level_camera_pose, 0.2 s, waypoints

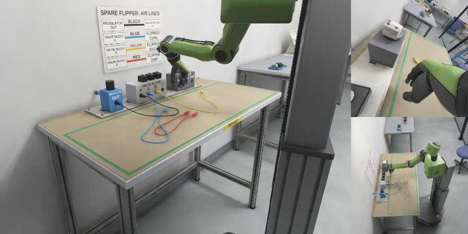R 5 319 1262, -20 98 -4, 81 19 55, 23, tips 15 27 125, 24 66 125, 6 65 125, -10 40 66. Base. Camera 1245, 0 37 93, 100 1 0
R501580566480598496581519555023t500500500i500500500m500500500r500500500 B500500500

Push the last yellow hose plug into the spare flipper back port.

R506580567483598498584516552023
